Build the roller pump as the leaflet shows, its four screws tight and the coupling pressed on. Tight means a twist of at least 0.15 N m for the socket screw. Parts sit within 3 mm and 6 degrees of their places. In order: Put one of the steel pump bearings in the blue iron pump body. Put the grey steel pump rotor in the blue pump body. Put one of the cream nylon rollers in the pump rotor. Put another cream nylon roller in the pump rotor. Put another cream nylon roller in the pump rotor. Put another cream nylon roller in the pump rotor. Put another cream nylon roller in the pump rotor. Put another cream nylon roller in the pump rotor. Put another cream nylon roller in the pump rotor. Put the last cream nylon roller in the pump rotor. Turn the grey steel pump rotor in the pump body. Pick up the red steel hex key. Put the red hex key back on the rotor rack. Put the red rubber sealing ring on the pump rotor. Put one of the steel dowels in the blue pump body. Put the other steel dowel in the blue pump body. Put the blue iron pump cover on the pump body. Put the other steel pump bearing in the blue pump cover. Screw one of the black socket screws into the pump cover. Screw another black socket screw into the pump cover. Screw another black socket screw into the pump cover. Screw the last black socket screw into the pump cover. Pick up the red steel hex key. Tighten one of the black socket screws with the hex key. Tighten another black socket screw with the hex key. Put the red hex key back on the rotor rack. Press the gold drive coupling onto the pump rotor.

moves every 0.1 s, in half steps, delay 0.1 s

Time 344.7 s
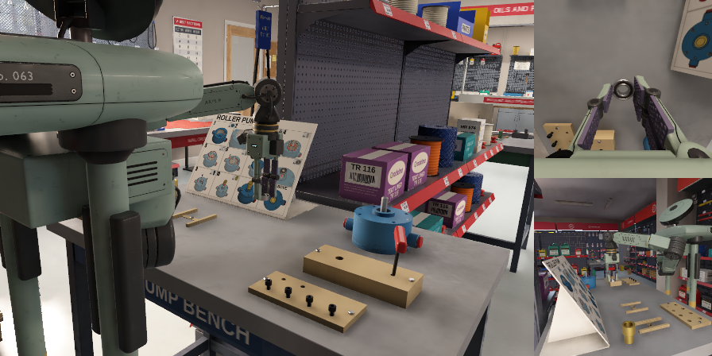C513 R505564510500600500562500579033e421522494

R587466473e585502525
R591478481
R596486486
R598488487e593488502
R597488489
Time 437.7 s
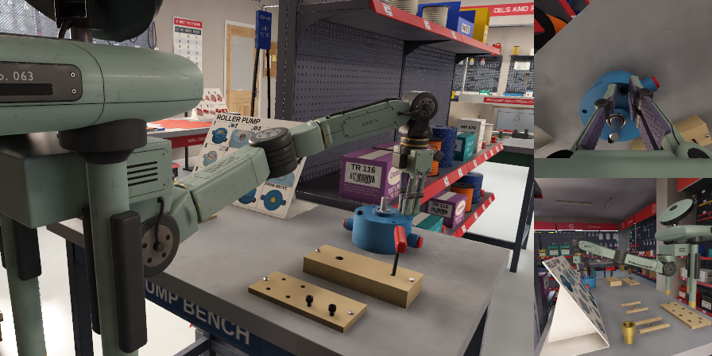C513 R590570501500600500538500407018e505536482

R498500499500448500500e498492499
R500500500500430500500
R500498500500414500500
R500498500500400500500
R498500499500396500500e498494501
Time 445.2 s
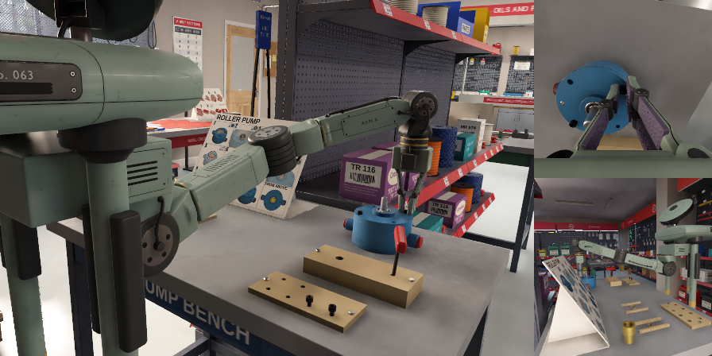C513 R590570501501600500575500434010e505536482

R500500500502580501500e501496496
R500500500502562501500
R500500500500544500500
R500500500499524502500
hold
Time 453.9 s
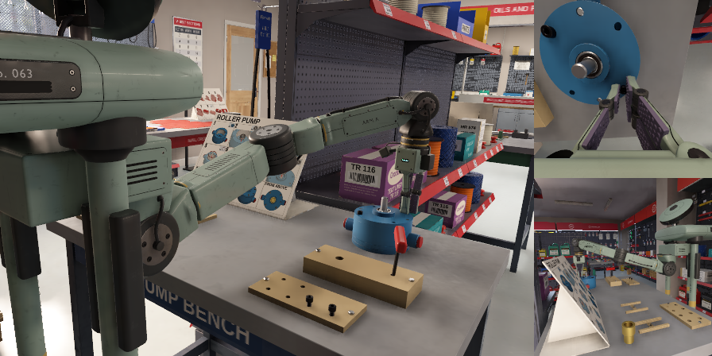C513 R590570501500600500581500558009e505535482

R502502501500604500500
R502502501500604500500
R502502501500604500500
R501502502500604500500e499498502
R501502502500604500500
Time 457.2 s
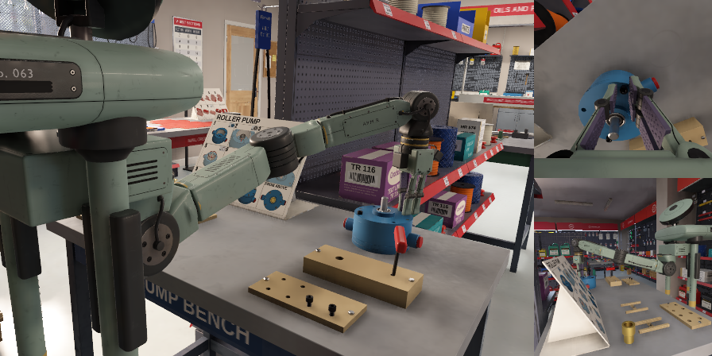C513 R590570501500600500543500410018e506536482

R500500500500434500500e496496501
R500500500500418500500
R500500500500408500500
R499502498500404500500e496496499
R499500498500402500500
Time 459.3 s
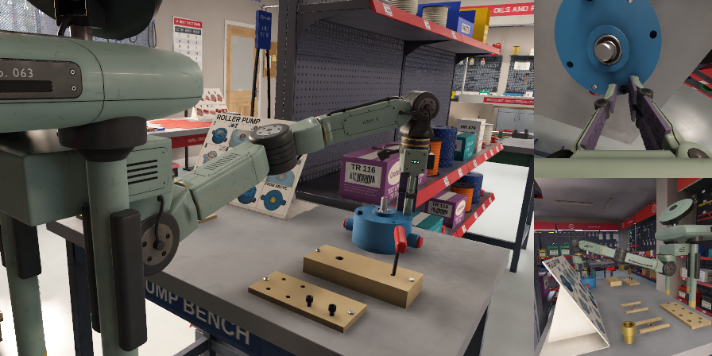C513 R590570501500600500520500598016e505534482

hold
hold
hold
hold
hold
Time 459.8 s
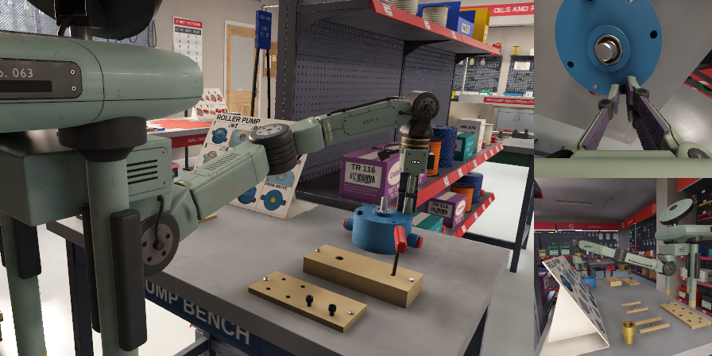C513 R590570501500600500520500598010e505534482

hold
R502500501500514500500
R502500501500532500500
R502500501500552500500e498496499
R502500501501566498500
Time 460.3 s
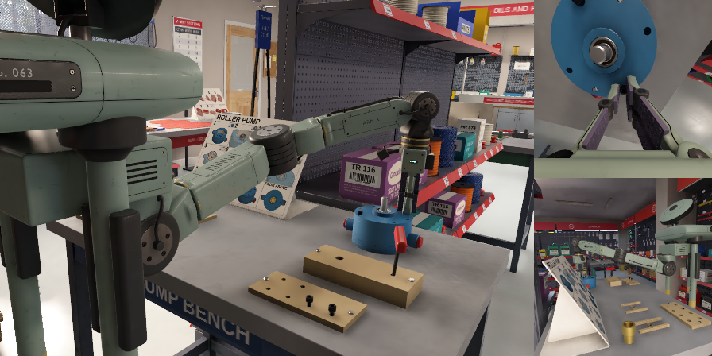C513 R590570501500600500540500592010e505534482

R502500501501582498500
R502498501500592500500
R500498500500600500500e501500496
R500498500500600500500
R500498500500598500500
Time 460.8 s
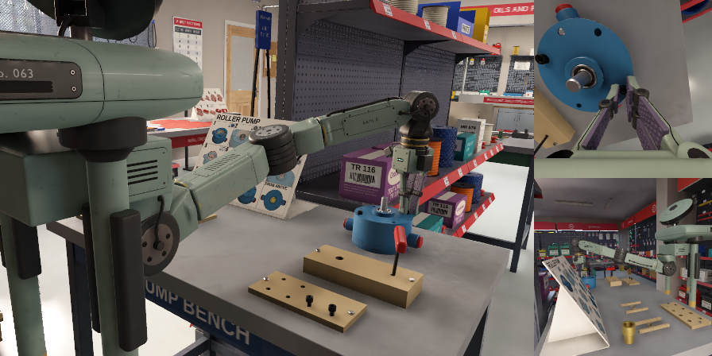C513 R590570501500600500594500533010e505535482

R499500502500600500500e499500502
R499500502500598500500
R500500500500600500500
R502500501500598500500
R502500501500598500500e501498498
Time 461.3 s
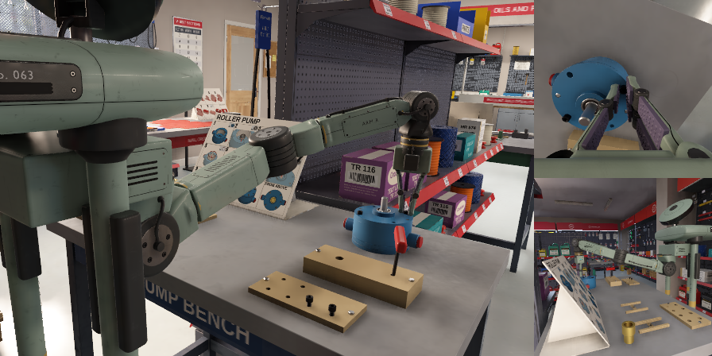C513 R590570501500600500584500446010e505536482

R501500502500588500500
R501500502500578500500
R501500502500560500500
R502500501500542500500
R502500501500522500500
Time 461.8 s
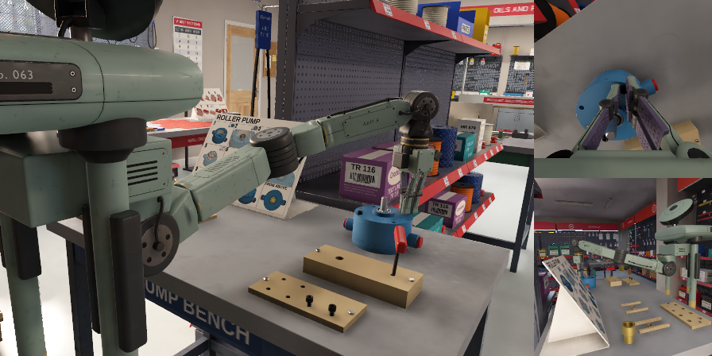C513 R590570501500600500537500407009e506536482

hold
R500500500501502498500
hold
hold
R502500501500500500514
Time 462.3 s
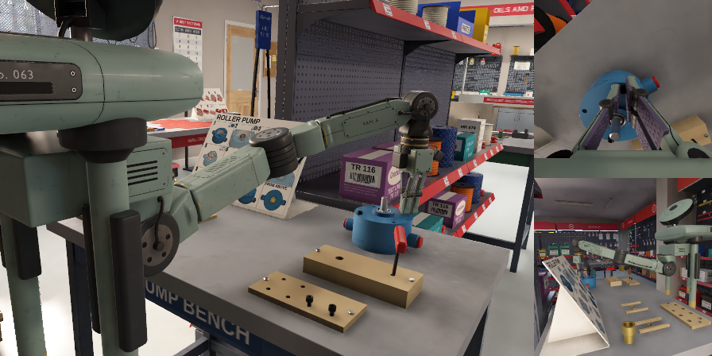C513 R590570501500600500534500406009e505536482

hold
R499500502500500500504
R500500500
hold
hold
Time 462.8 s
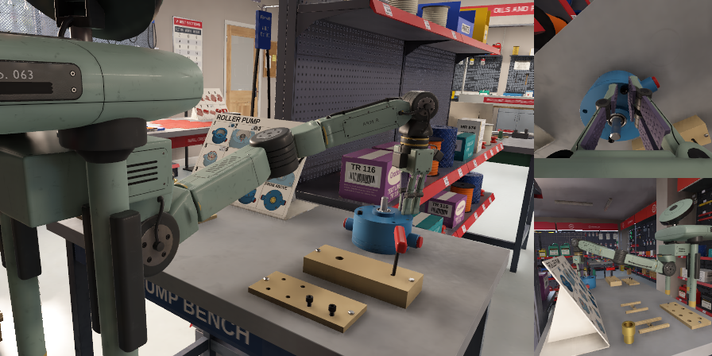C513 R590570501500600500534500406015e506536482

R500500500500500500503
hold
hold
hold
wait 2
R500496500
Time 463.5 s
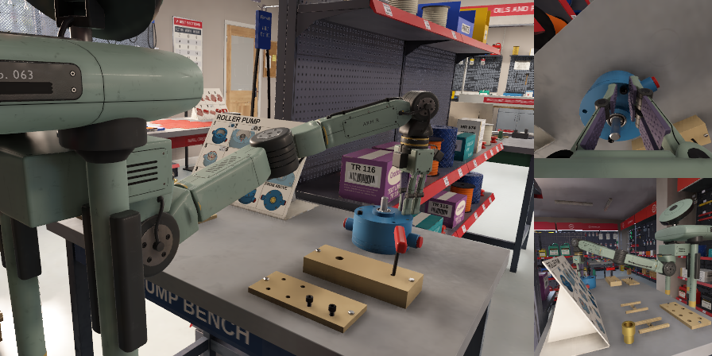C513 R590570501500600500534500406018e506536482

R500492500500500500505
R500482500
R500474500500498500500
R499472496502492501497
R498472491502484501500
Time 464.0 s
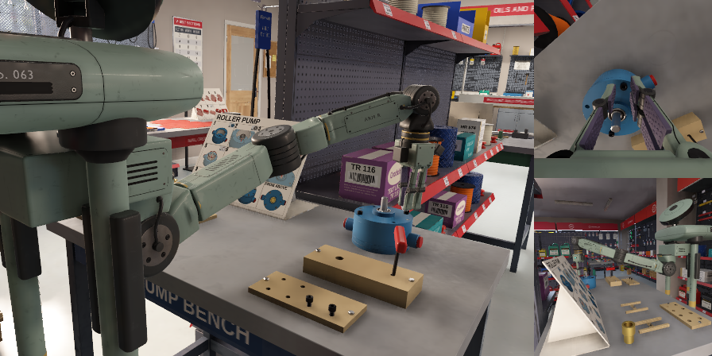C513 R590565501500600500536500407023e507534479

R498472487500478500500
R496474484500474500500e495480494
R492476477500470500503
R487478473500468500500
R475486464498466499500
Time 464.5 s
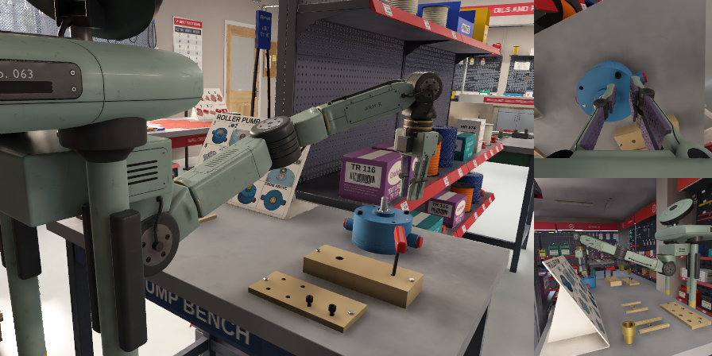C513 R588559496500600501558500418026e505530479

R467494455498464499496
R464500452500464500500e456494531
R464502450500464500500
R464502452498464501500
R463504454498464501500
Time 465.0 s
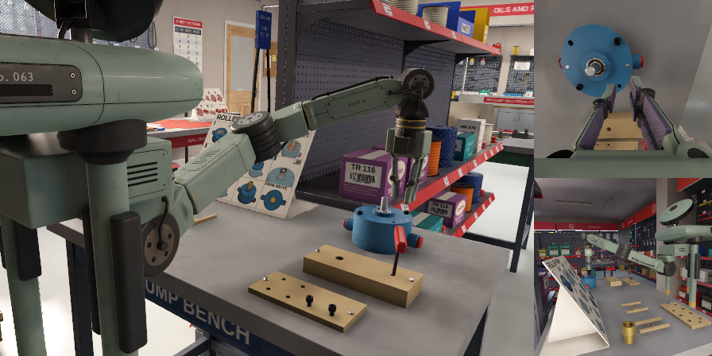C513 R579558483501600501582500442022e494529488

R461508455498464501500e465494521
R460508457498466499500
R460510457498464499500
R462512458498464501500
R464512458498464501500e472490509
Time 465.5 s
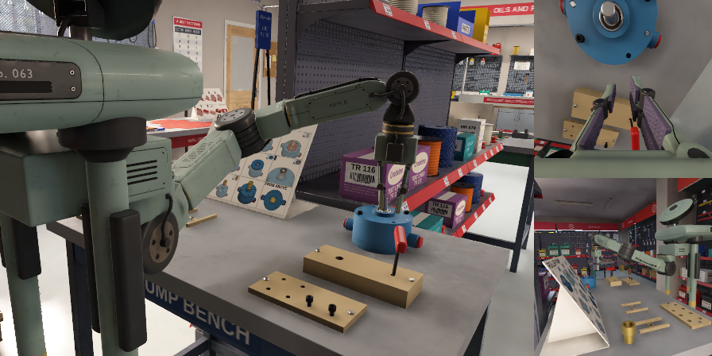C513 R569561472501600501596499472022e485528493

R465512456499464502500
R464510458499464502500
R464510458498464499504
R462512460498464499500e472486504
R462512460498464501500
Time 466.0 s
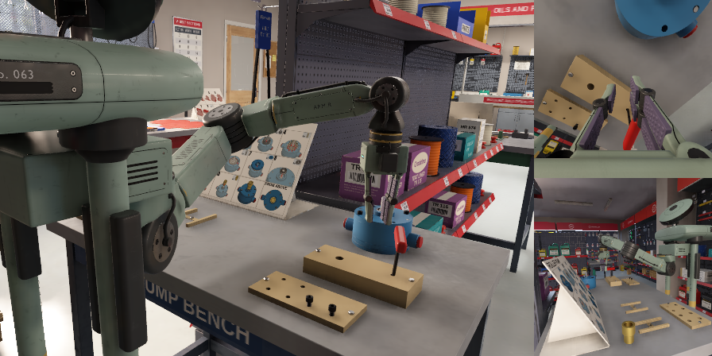C513 R559564461501600501600499505026e477524494

R462512458498464501497
R462512458500464500500e484500506
R460510457500464500500e489508509
R462508460498464501500
R464510460498464501500
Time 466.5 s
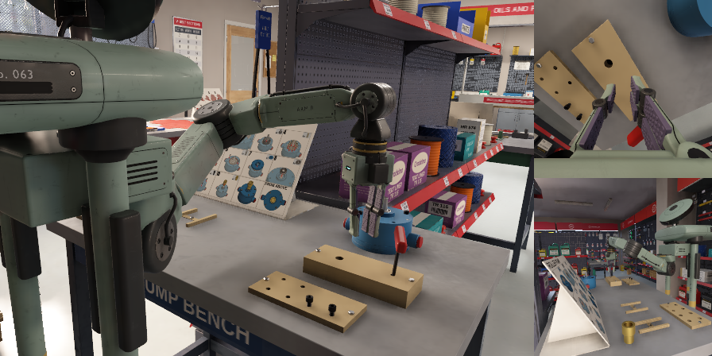C513 R549567450501600500593499538023e472524496

R462510458499464502500e491500502
R460510457500464500500e496512505
R462510460500464500500
R462512460498464501500e497504503
R463512456498464501504e503512505
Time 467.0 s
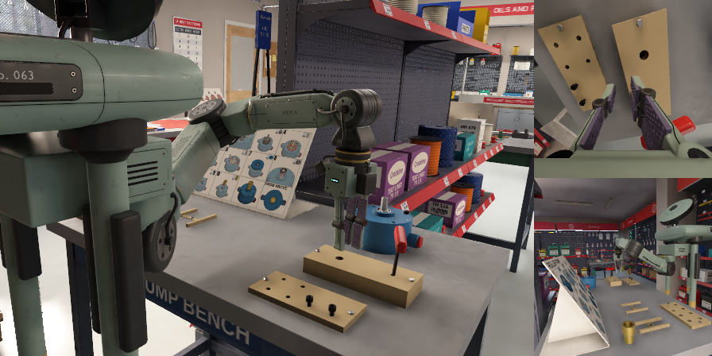C513 R538570439501600500575499566023e470524496

R464514458500464500500
R466514461500464500500e504504499
R462512458499464502500e510510503
R464514458498464501500
R469518464498464499500e508504500
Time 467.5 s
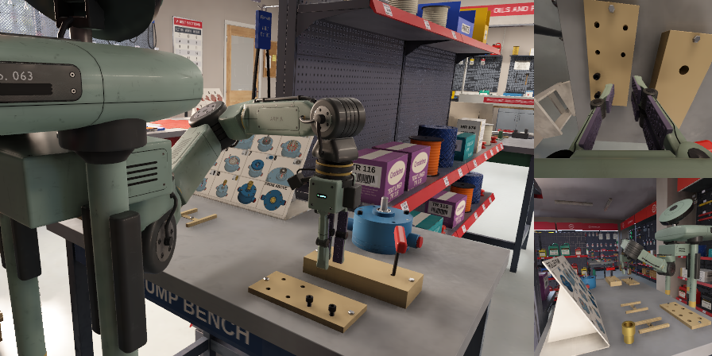C513 R529573428500600500549499587027e471525496

R472520467500466500500e516516503
R479522473499470502503
R483522479499472502503e514514502
R486526483498478499497e519528506
R489530486498484499500
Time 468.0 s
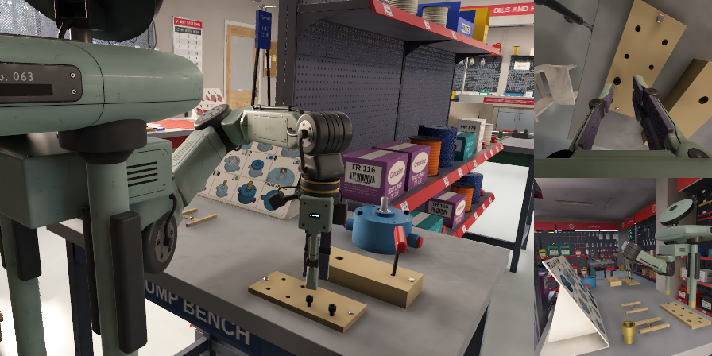C513 R523579421501600500524499597024e475529497

R492530491
R497526497
R498520499500500500500
R500512500
hold
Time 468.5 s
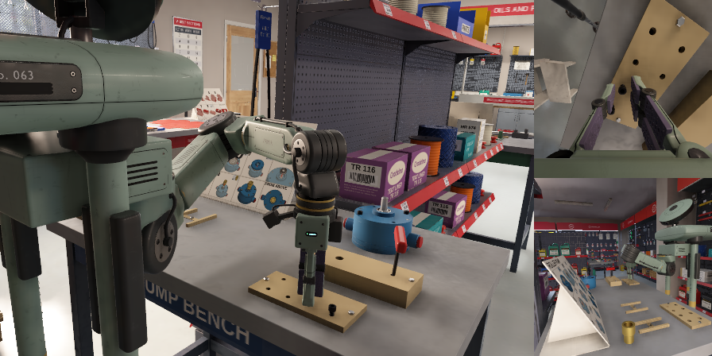C513 R522585420501600500520500598025e476531498

hold
R500500500
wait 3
R499500498500500500495
hold
R501500498
hold
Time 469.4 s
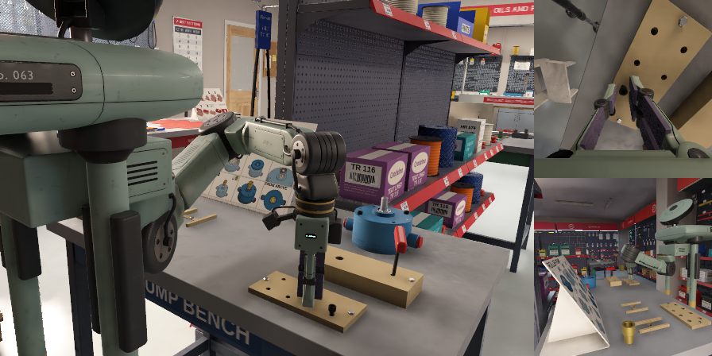C513 R522586419501600500520500598019e477531497

R500500500500500500481
hold
hold
hold
hold
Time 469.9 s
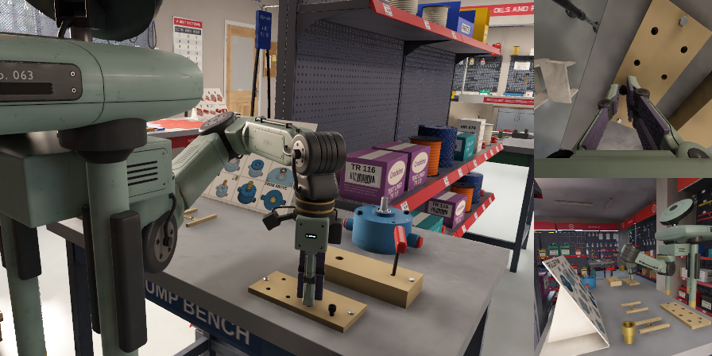C513 R522586419501600500520500598011e477531497

hold
hold
hold
R500496500
R500492500
R500484500
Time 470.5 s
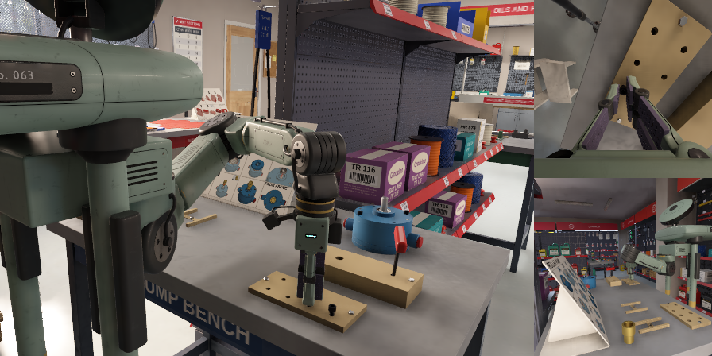C513 R522585419501600500520500598010e477531497

R500478500500498500500
R501474504500494500500
R504472509500490500500
R506472514500484500500
R508472517500478500500
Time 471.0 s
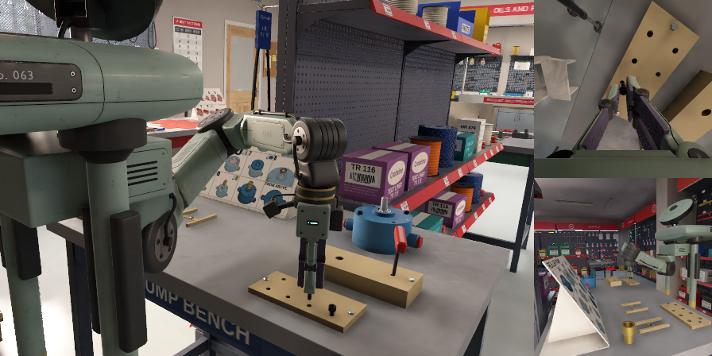C513 R522579421501600500515500599010e474528497

R507470521500474500500
R508470523500472500500
R511472526500468500500
R516478532500466500500
R520484533500464500500e489498501
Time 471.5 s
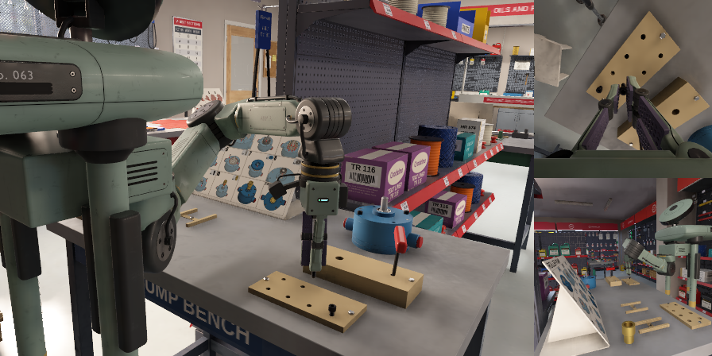C513 R524571427501600500488500599010e468524497

R522488531502464501500e503512505
R524490532502462501500
R524492532500462500500
R522492531500462500500
R522494531501462498500
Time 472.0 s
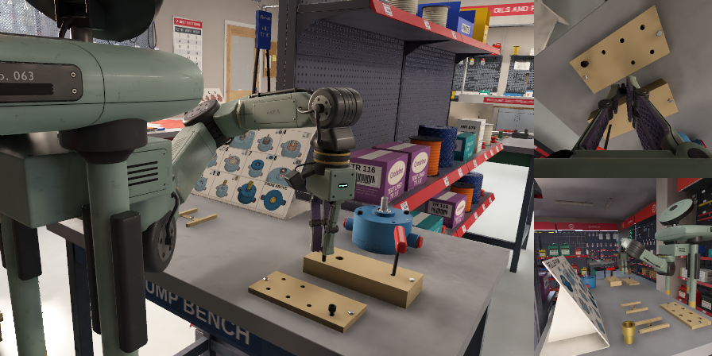C513 R530568435500600500455500590010e467524497

R522492531501462498500e498502501
R522490531500464500500e507516506
R522492531500464500500
R522494531500462500500
R522492531501462498500
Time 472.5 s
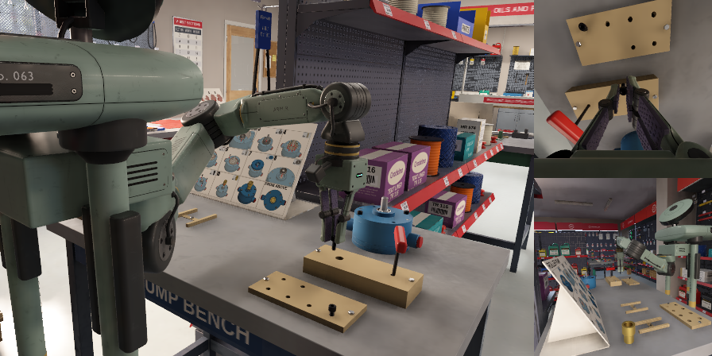C513 R536566444500600500428500569010e466524497

R522490531501462498500
R522490531500464500500
R522490531500464500500e506500500
R520490531502464501500e512514503
R520492531502462501500
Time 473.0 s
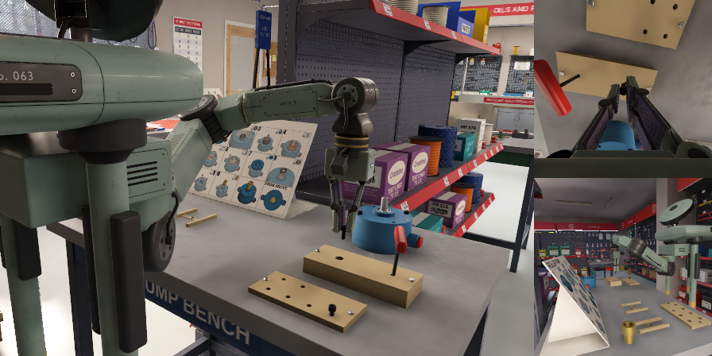C513 R542564452500600500408500540010e466523497

R523494528500462500500
R524496524501462498500
R523498521501464498500
R521498521500464500500e513502500
R521498521500464500500e519516506
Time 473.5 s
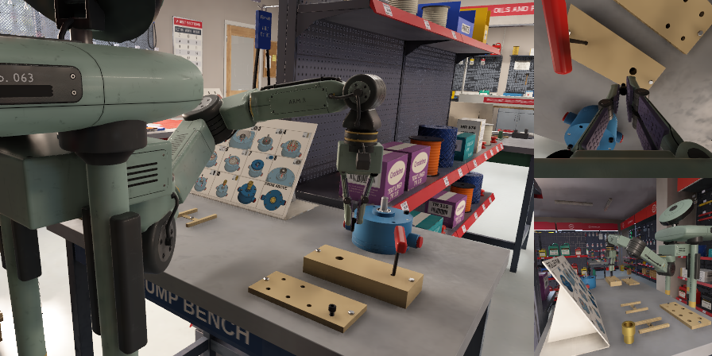C513 R548562459500600500400500506010e468522496

R523500521500462500500
R523498521501462498500
R523496521502462499500
R521498521502464501500
R522500519500464500500
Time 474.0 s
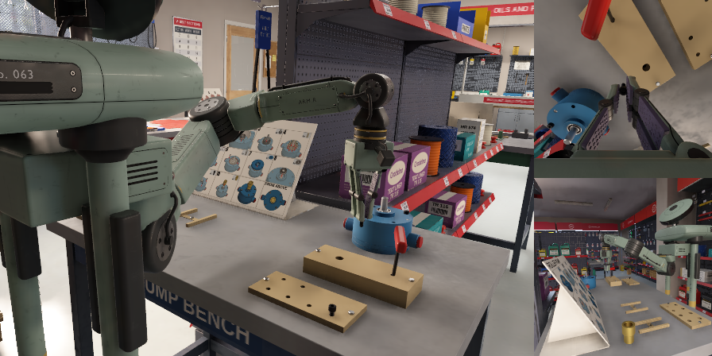C513 R554562465500600501404500471010e472521495

R522500519501464498500
R524498519501462498500
R523498521500462500500
R523498521500462500500
R524498519500462500500e512488489
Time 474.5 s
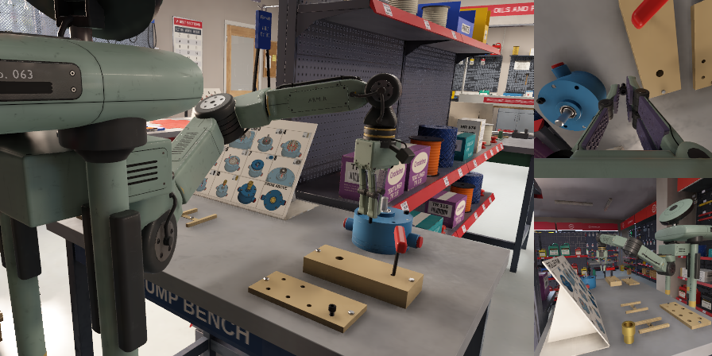C513 R560561470500600500420500440010e476520493

R522498519501464498500
R524500524501464498500
R528500527500466500500
R531502530500468500500
R535502531502470499500
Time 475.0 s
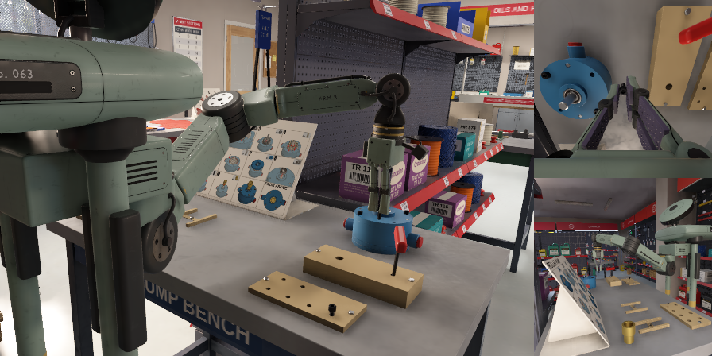C513 R567561476500600500443499418010e480519490

R535502531502472499500
R533500528500476500500e527500485
R528502525500480500500
R521506521501484498500
R513514512502490499500
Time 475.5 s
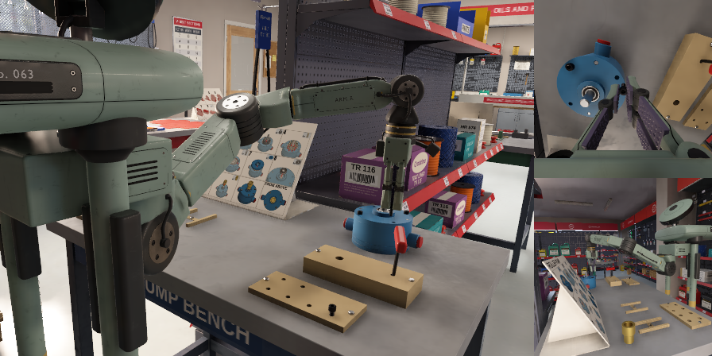C513 R575562483500600500463500407010e487520487

R505520506
R502516501500498500500
R499510502
R499504502
R500502500
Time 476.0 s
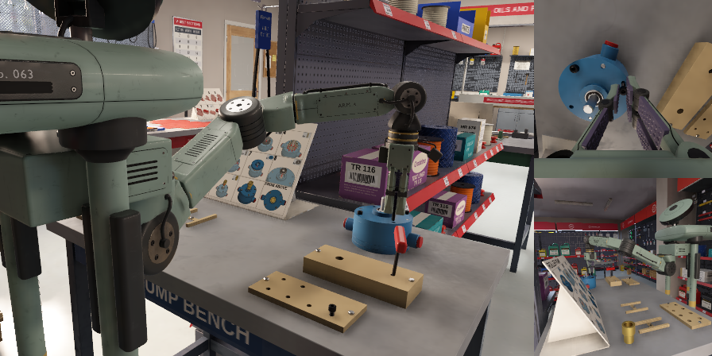C513 R576566485500600500467500406010e488521488

hold
hold
R501500498
R502502499
R502504499
hold
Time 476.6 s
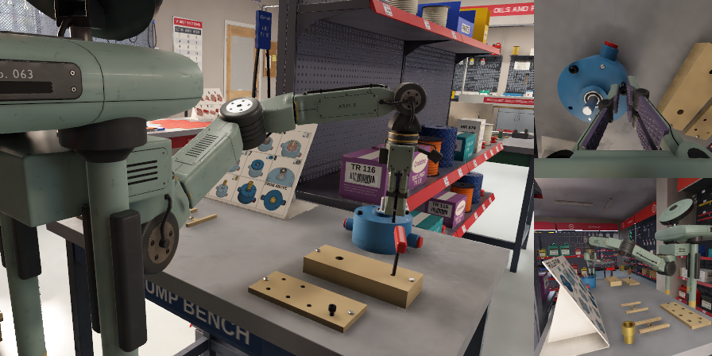C513 R577566484500600500467500406010e488522488

R500504500
R500506500
R500506500
R500506500
hold
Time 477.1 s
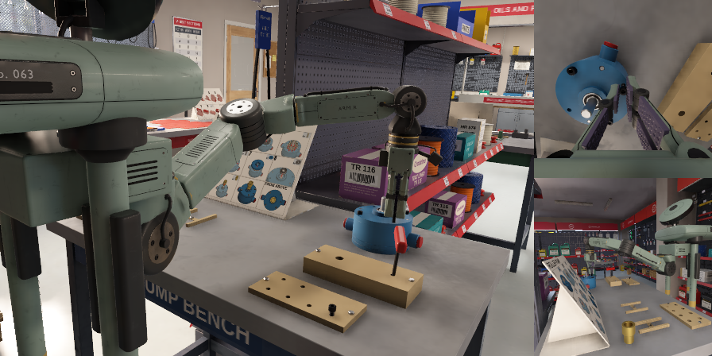C513 R577567484500600500467500406010e488522488

hold
hold
R500502500
R500506500
R500510500
R502510501
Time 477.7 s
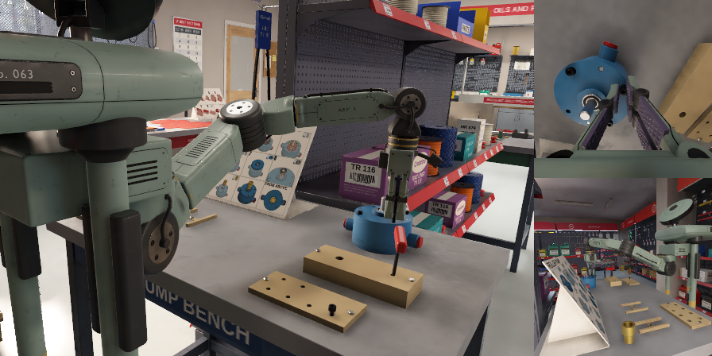C513 R577569484500600500467500406010e488523489

R502510501
R500508500
hold
hold
R500502500498516499500
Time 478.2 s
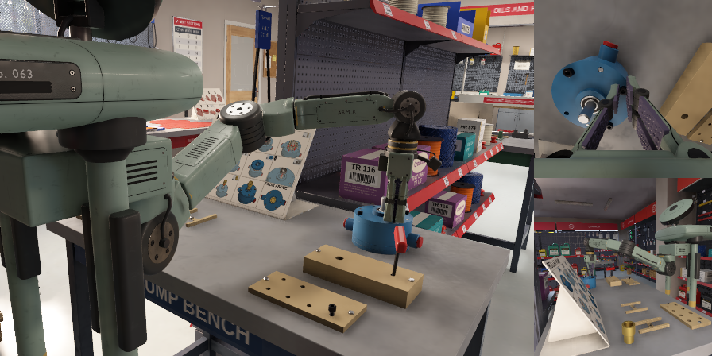C513 R577570484500600501467501406010e488524489

R500502500498534499500e499502502
R501502498500552500500
R502502499500570500500
R502502499500586500500e505516506
R502502499500596500500
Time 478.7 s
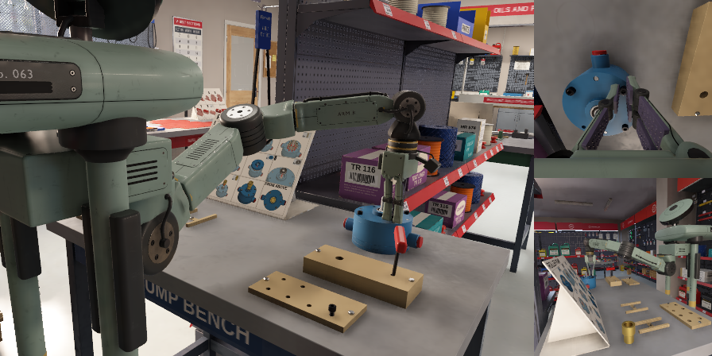C513 R577570485500600500424500435010e488526490

R502502499500604500500
R502502499500604500500e505516504
R502502499500604500500
R501502498500602500500e503514503
R501502496500602500500
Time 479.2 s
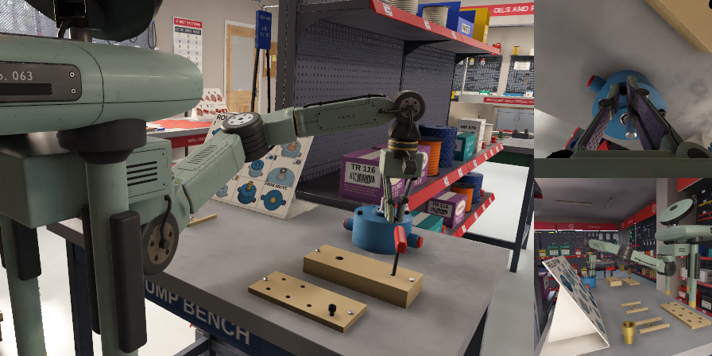C513 R577570485500600500403500524010e489530491

R501502496500604500500e505514506
R501502498500606500500
R501502498500604500500e503512503
R501502498500604500500
R501502496500606500500e506512502
